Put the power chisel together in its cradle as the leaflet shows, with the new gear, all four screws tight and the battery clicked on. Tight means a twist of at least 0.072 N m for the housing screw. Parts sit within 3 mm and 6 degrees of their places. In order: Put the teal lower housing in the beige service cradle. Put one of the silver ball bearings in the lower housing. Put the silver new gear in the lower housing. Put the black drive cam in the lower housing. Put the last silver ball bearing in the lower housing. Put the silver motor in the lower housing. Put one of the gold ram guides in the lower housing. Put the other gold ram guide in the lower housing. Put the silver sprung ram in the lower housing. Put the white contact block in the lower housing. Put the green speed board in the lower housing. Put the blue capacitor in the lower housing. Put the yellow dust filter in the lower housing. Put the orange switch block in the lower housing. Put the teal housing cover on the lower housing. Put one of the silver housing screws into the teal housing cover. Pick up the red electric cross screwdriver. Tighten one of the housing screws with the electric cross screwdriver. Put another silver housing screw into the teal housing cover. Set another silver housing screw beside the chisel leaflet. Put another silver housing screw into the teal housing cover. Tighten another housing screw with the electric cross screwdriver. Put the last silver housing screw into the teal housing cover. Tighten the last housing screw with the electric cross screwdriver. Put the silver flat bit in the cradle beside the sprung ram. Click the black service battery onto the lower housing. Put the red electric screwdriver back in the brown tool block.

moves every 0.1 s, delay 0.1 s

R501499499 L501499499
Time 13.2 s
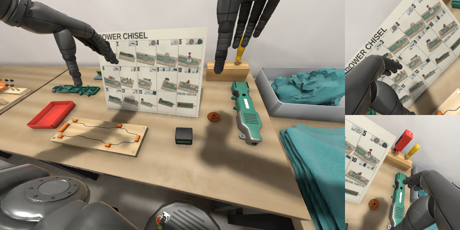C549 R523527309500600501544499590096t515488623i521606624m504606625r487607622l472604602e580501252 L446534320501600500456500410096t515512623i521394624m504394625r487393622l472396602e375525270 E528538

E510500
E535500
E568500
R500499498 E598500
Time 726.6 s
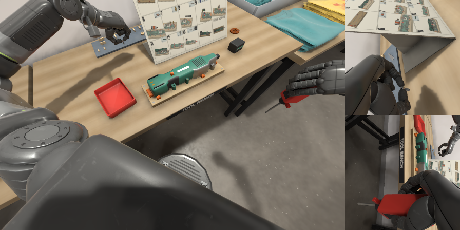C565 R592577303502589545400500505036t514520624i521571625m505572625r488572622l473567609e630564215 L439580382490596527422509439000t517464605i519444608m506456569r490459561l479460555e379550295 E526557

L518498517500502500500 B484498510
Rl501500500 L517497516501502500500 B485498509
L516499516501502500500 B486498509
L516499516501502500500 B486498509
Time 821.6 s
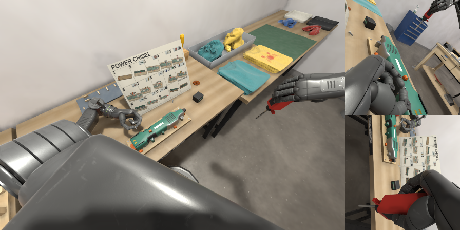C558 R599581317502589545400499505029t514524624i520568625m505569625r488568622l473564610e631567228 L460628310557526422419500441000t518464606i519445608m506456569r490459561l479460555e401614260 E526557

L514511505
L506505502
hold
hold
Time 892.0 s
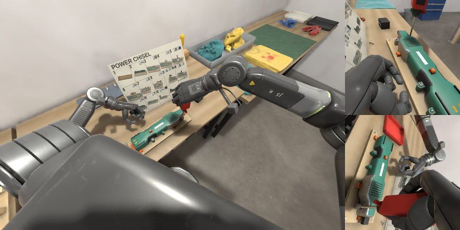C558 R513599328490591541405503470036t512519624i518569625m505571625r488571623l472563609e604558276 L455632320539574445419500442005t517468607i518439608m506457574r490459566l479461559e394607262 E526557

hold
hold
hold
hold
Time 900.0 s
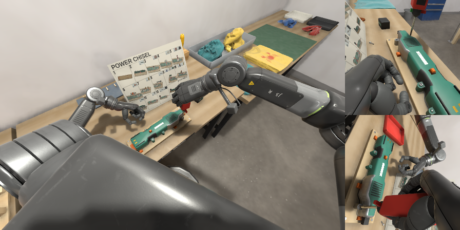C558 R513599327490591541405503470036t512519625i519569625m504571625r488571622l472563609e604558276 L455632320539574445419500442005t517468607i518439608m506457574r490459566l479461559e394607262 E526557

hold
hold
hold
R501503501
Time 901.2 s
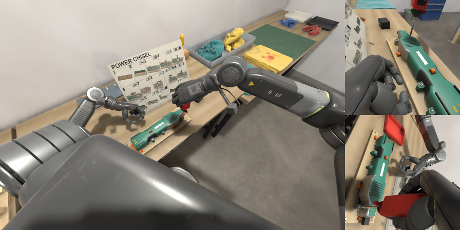C558 R512599328490591541405503470036t512519624i519569625m504571625r488571622l472563609e604558276 L455632320539574445419500442005t517468607i518439608m506457574r490459566l479461559e394607262 E526557

R501503501
R501503501
hold
hold
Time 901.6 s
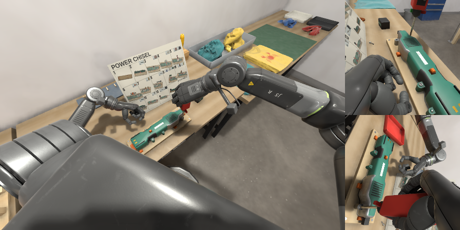C558 R512599328490591541405503470036t511519624i519568625m504571625r488571622l472563609e604558276 L455632320539574445419500442005t517468607i518439608m506457574r490459566l479461559e394607262 E526557

hold
hold
hold
R502503500
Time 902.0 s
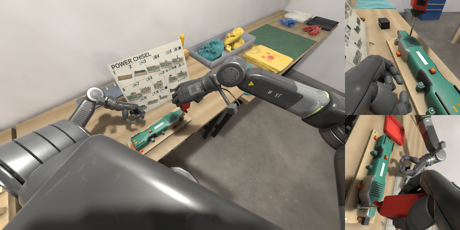C558 R512599328490591541405503470036t512519624i519568625m504571625r488571622l472563609e604558276 L455632320539574445419500442005t517468607i518439608m506457574r490459566l479461559e394607262 E526557

R502503500
hold
hold
hold
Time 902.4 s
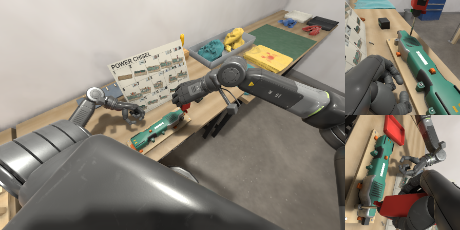C558 R512599327490591541405503470036t512519624i519569625m504571625r488571622l472563609e604558276 L455632320539574445419500442005t517468607i518439608m506457574r490459566l479461559e394607262 E526557

hold
hold
hold
hold
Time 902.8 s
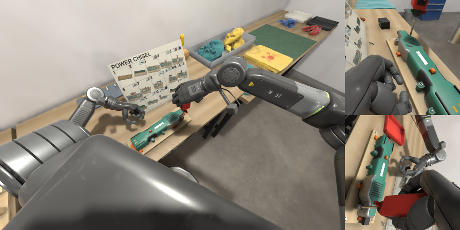C558 R512599327489591541405503470036t512519624i519569625m504571625r488571622l472563609e604558276 L455632320539574445419500442005t517468607i518439608m506457574r490459566l479461559e394607262 E526557

hold
hold
hold
hold
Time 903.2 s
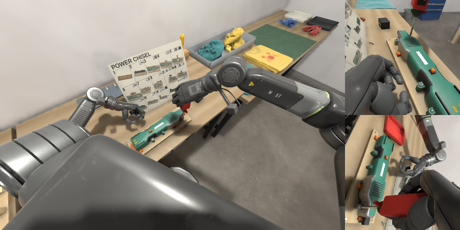C558 R512599327490591541405503470036t512519624i519569625m504571625r488571622l472563609e604558276 L455632320539574445419500442005t517468607i518439608m506457574r490459566l479461559e394607262 E526557

hold
hold
hold
hold
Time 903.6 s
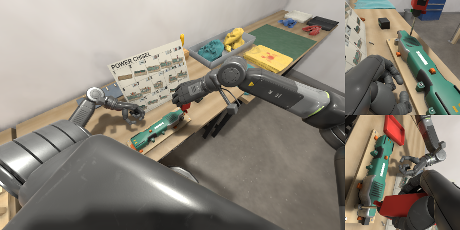C558 R512599327489591541405503470036t512519624i519569625m504571625r488571622l472563609e604558276 L455632320539574445419500442005t517468607i518439608m506457574r490459566l479461559e394607262 E526557

hold
hold
hold
hold
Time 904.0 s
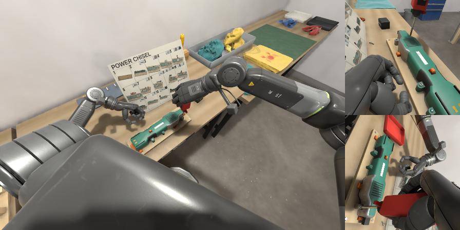C558 R512599327490591541405503470036t512519624i519569625m504571625r488571622l472563609e604558276 L455632320539574445419500442005t517468607i518439608m506457574r490459566l479461559e394607262 E526557

Rt507542486m501486495
hold
hold
hold
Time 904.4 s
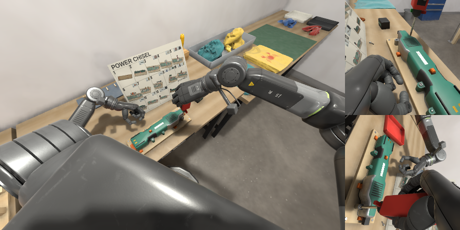C558 R512599327489591541405502470036t510518624i519568625m506571625r488571622l472563609e604558276 L455632320539574445419500442005t517468607i518439608m506457574r490459566l479461559e394607262 E526557

hold
hold
hold
hold
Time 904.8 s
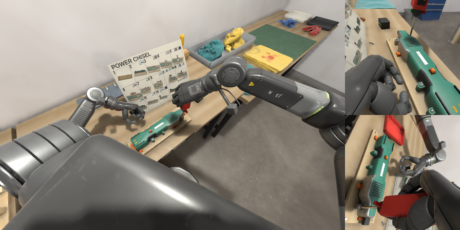C558 R512600327489591541405502470036t510518625i519568625m506570625r488571622l472563609e604558276 L455632320539574445419500442005t517468607i518439608m506457574r490459566l479461559e394607262 E526557

hold
hold
hold
Rt511543485i500479493m500487496
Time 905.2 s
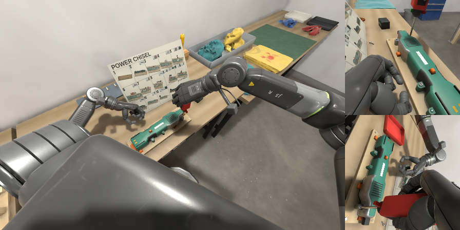C558 R512600327489591541405502470036t509518625i519568625m506570625r488571622l472563609e604558276 L455632320539574445419500442005t517468607i518439608m506457574r490459566l479461559e394607262 E526557

hold
hold
hold
hold
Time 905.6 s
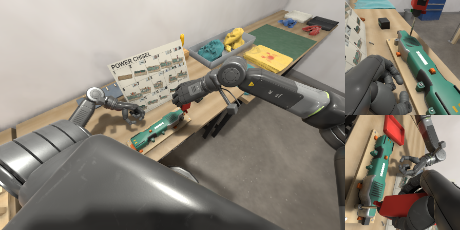C558 R512600327489591541405503470036t510518625i520568625m506570625r488571622l472563609e604558276 L455632320539574445419500442005t517468607i518439608m506457574r490459566l479461559e394607262 E526557

hold
hold
hold
hold
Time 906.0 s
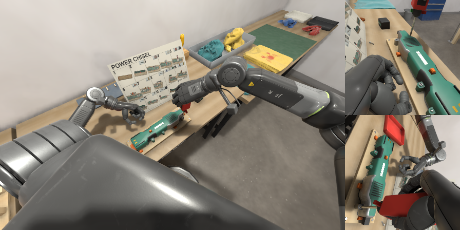C558 R512599327489591541405503470036t512518625i519568625m506571625r488571622l472563609e604558276 L455632320539574445419500442005t517468607i518439608m506457574r490459566l479461559e394607262 E526557

hold
hold
hold
hold
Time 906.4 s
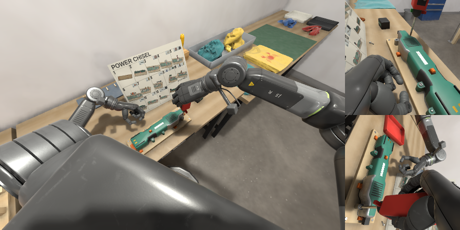C558 R512600327490591541405503470036t511519624i519568625m506571625r488571622l472563609e604558276 L455632320539574445419500442005t517468607i518439608m506457574r490459566l479461559e394607262 E526557

hold
hold
hold
hold
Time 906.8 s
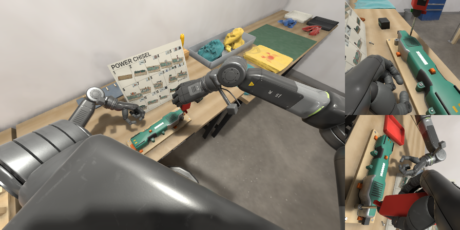C558 R512599327489591541405503470036t511519625i519568625m506571625r488571622l472563609e604558276 L455632320539574445419500442005t517468607i518439608m506457574r490459566l479461559e394607262 E526557

hold
hold
hold
hold
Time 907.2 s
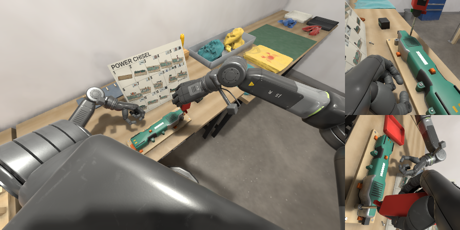C558 R513600327490591541405503470036t511519624i519568625m506571625r488571622l472563609e604558276 L455632320539574445419500442005t517468607i518439608m506457574r490459566l479461559e394607262 E526557

R502500500
R501497500
R501494501
R500492501
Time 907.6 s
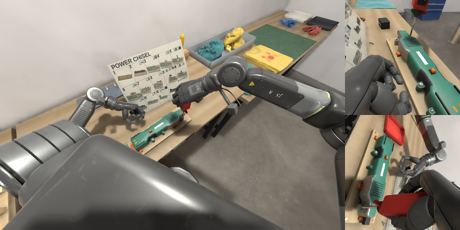C558 R513599327490591541405503470036t513519625i519569625m506571626r488570622l472563609e604558276 L455632320539574445419500442005t517468607i518439608m506457574r490459566l479461559e394607262 E526557

R501491500
R501491499
hold
hold
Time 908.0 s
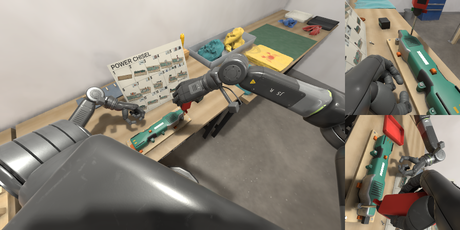C558 R513597327489591541405502470036t516519625i519570626m506571626r488570622l472563609e604557275 L455632320539574445419500442005t517468607i518439608m506457574r490459566l479461559e394607261 E526557

R501498499t502541485i500476492r501498500
hold
hold
hold
